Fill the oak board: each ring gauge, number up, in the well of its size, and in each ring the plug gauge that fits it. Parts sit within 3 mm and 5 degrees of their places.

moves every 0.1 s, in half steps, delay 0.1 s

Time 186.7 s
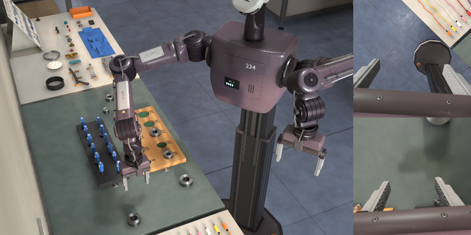C538 R457826553501600500408501460077e446732624 L588739492500600500415500552110e649667536

R498496399
R500498404
R500498415
R499498437
R499496460
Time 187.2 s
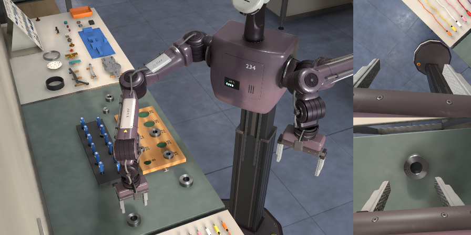C538 R456826526500600500408501460077e458733598 L588739491500600500415500552110e649667536

R500498483
hold
hold
hold
hold
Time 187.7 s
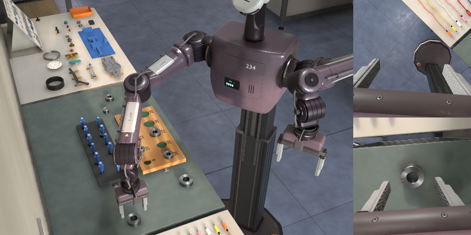C538 R456826522500600500408500460077e462733592 L588739492500600500415500552110e649667536

hold
R499498504
hold
hold
hold
R499524504500500500494
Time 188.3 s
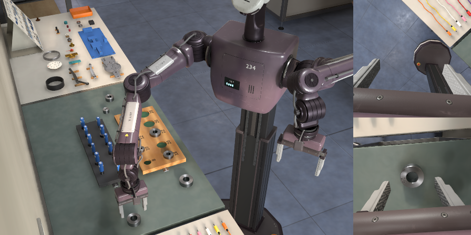C538 R456826522500600500408500460077e462733592 L588739492500600500415500552110e649667536

R500548506
R502552506
R499540504
R501526504498500501492
R501514504
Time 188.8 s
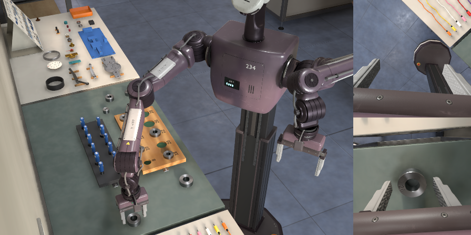C538 R456837522500600500408500460071e466738590 L588739491500600500415500552110e649667536

R501506504
hold
hold
R499498504500500500460
R499498504500500500460
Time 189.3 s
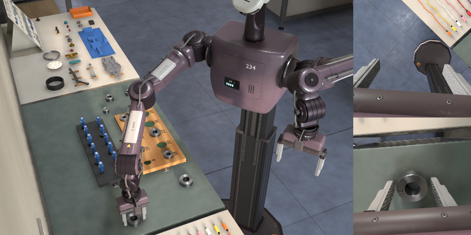C538 R456839522500600500408500460063e466739590 L588739492500600500415500552110e649667536

R501498504500500500460
R501498504500500500490
R501498504500500500490
R501498504500500500490
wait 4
R501476508
R502454516
R501446546497502499500
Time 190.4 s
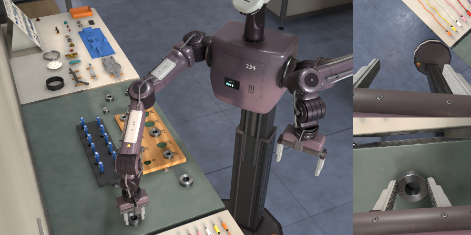C538 R456837523500600500408500460052e465738591 L588739491500600500415500552110e649667536

R505452581497504497500e434478583
R506468602497506497500e439482598
R507486610497506499500e452490599
R507496610497504499500
R506498608497504497500
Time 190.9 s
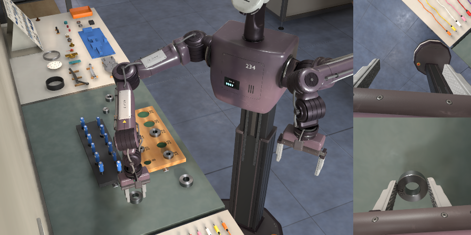C538 R457827544500600497407499464052e449733615 L588739492500600500415500552110e649667536

R506498608497506497500
R509498609497506499500
R509498611497504499500
R509498609496504499500
R509498609497504499500
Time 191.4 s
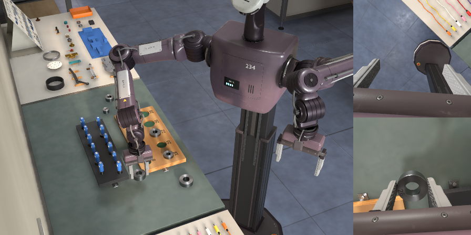C538 R459827574501600494405499468052e444730646 L588739492500600500415500552110e649667536

R509498609497504499500
R508498607496504499500
R506498608497504499500
R506498608497506497500
R508498607
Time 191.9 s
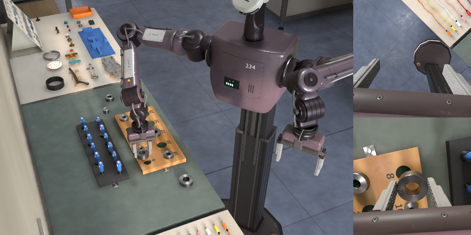C538 R461827604502599490404499472052e452719675 L588739492500600500415500552110e649667536

R511498609497504499500e557450573
R508498607496506499500e567450570
R508498607496506499500
R509498611497504499500
R508496607497504499500
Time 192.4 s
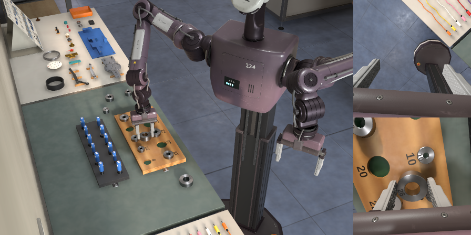C538 R462828635503599486403500477052e469704695 L588739492500600500415500552110e649667536

R507498606497504499500
R508500597497506499500e547466520
R508502582497506499500e537480515
R505510556498502501500
R502516531
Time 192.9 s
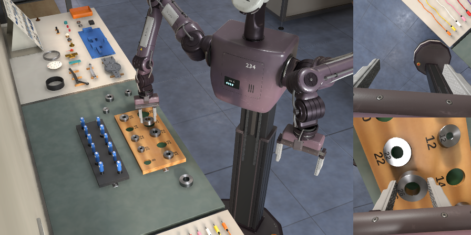C538 R464828661503598483402500482052e483693701 L588739492500600500415500552110e648667535

R501510510
hold
hold
hold
hold
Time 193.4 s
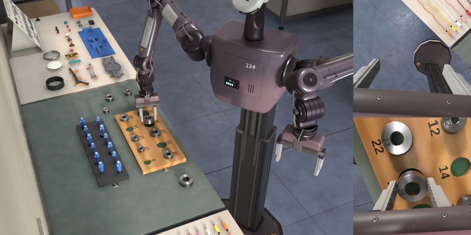C538 R464831665503598483402500482052e482693701 L588739492500600500415500552110e648667535

hold
hold
R504498499
hold
hold
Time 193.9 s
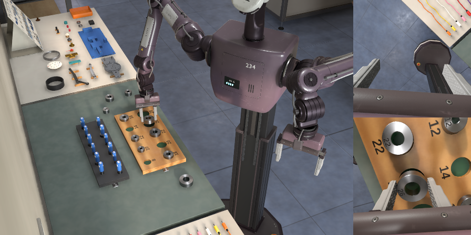C538 R464831665503599483402500482052e482693701 L588739492500600500415500552110e648667535

R503496501
hold
R503502501
R504512499
R502514499
R499506504
R502502506
